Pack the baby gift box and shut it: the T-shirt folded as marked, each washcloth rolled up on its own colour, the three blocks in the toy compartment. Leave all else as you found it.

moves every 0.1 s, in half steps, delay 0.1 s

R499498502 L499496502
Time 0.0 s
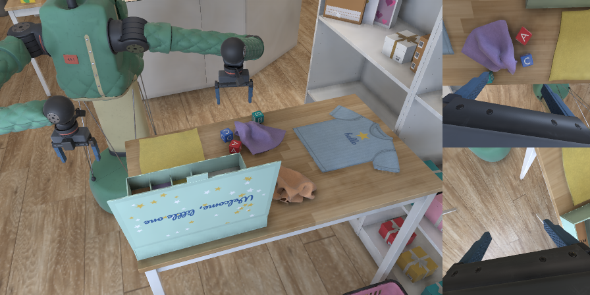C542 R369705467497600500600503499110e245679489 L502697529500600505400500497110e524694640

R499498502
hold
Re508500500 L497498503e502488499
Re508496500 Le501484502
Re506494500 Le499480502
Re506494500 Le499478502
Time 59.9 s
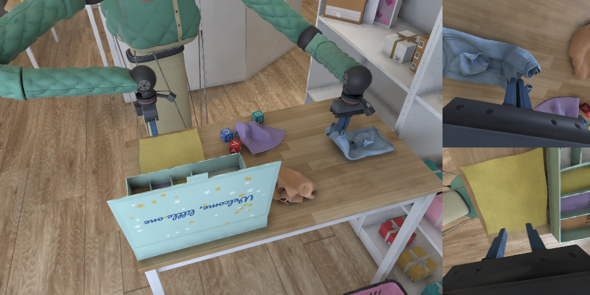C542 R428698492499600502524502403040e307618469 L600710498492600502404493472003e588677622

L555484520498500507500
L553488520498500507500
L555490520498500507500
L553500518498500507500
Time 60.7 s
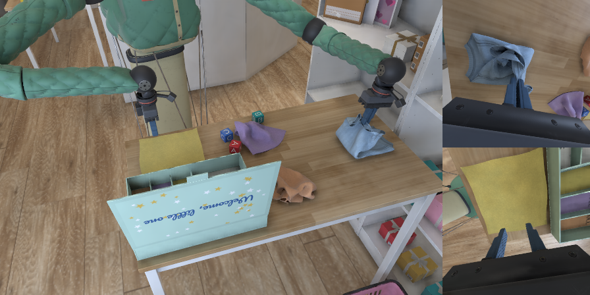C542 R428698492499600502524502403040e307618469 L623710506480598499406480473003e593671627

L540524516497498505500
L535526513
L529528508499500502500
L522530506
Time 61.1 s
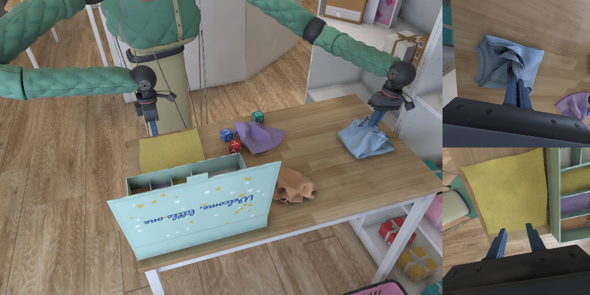C542 R428698492499600502524502403040e307618469 L632716509476597498407476472003e593671628

L521532507
L517532508500500500500
L512530505
L505518503
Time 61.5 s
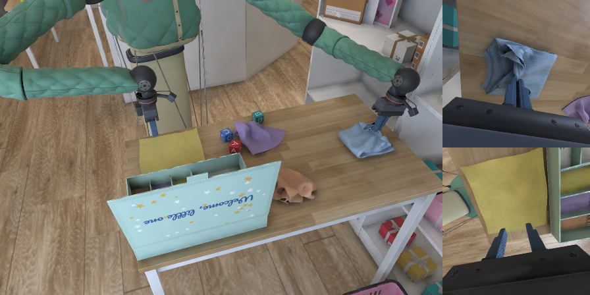C542 R428698492499600502524502403040e307618469 L637723510474597497407475473003e592672626

hold
L499496502
hold
hold
L496496501499500502500
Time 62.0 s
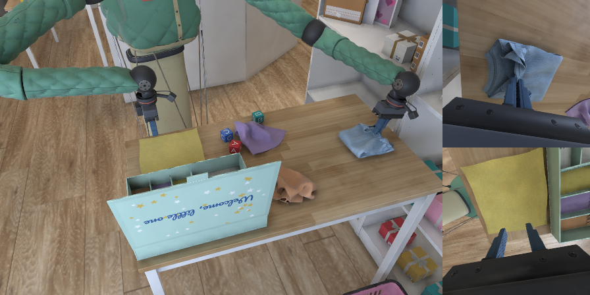C542 R428698493499600502524502403040e307618469 L639726510475597498407475473003e592672626

hold
L501504502500500500500
L505512503
L507518504
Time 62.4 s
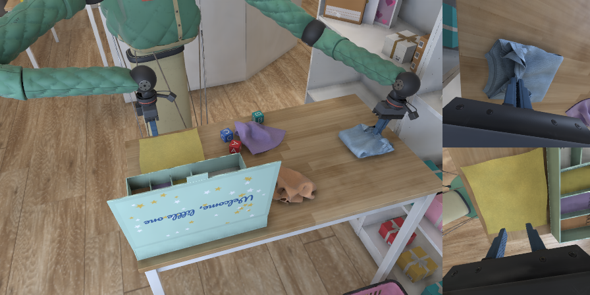C542 R428698492499600502524502403040e307618469 L639727510474596497407474473003e592673626

L507518504500500500514
L503510503500500500506
L496500501500500500514
L490496501
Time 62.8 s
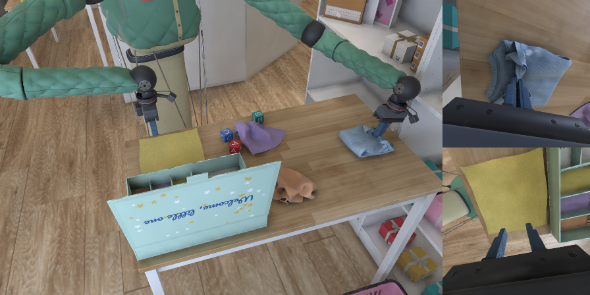C542 R428698492499600502524502403040e307618469 L640731511474596497407474473014e591673624

L487494499499500498510
L488494501
L490496501
L496496501
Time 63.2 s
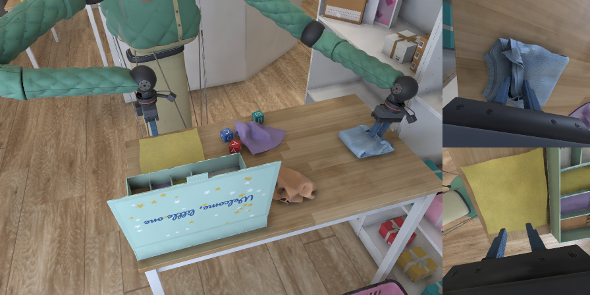C542 R428698493499600502524502403040e307618469 L638731511474597497407474473026e591674625

L501496502
hold
hold
L498494501
hold
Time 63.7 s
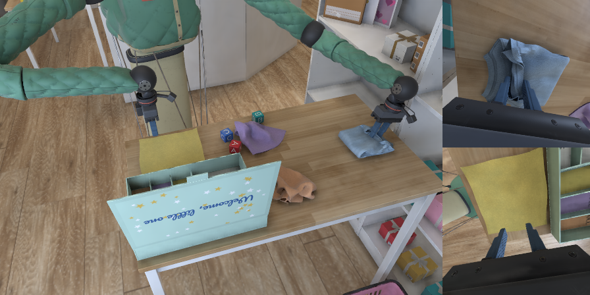C542 R428698492499600502524502403040e307618469 L639731511474597497407474473026e591674625

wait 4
L496496501
hold
hold
L514496506501500496500
L532496510503500489500
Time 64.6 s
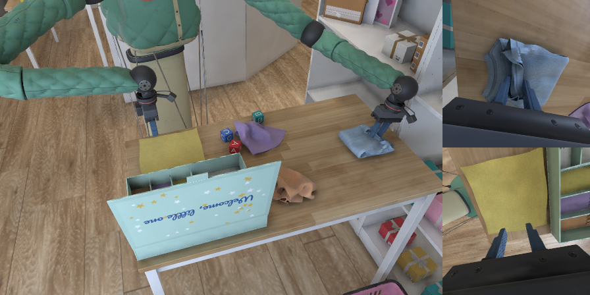C542 R428698492499600502524502403040e307618469 L639731511474597497407474473026e591674625

L536492511504500486500
L528492511504500486500
L519492507503500487500
L510490506503500487500
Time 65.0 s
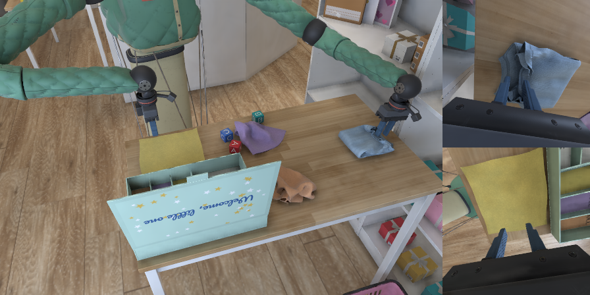C542 R428698492499600502524502403040e307618469 L646730512482598500405483472026e593671625

L504484505503500487500
L501476502503500489500
L496466501504500491500
L494456500502500491500
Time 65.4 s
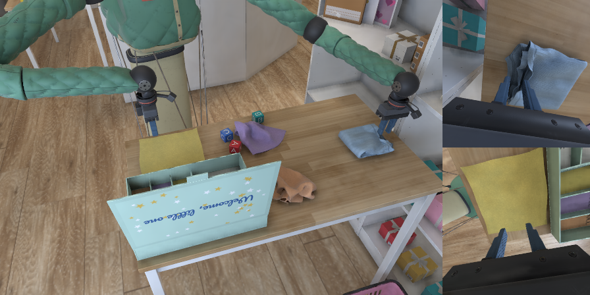C542 R428698493499600502524502403040e307618469 L648728513492600502404492472026e594670627

L491446498502500491500
L491444498502500493500
L494462500503500495500
L496484501
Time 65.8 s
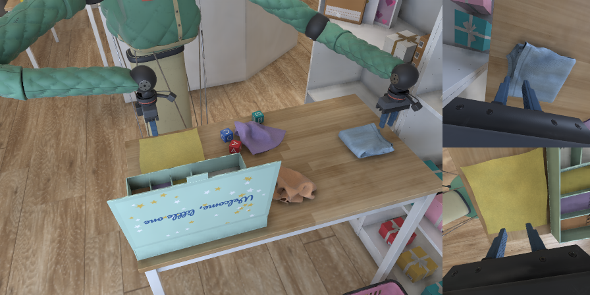C542 R428698492499600502524502403040e307618469 L647718513498600504404499472026e596667629

hold
hold
L497512503496500509500
L497528505495500518506
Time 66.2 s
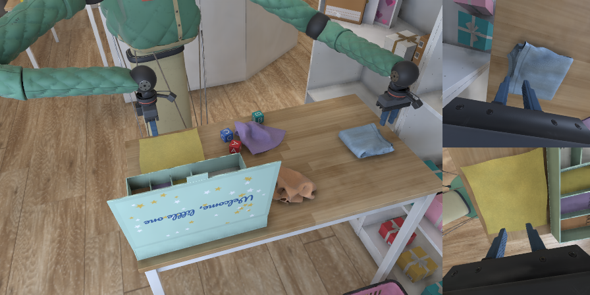C542 R428698492499600502524502403040e307618469 L647716513499600505404500472026e596666628

L497536505494500522500
L497532503492498523500
L497530503493500521500
L497528505493500521506
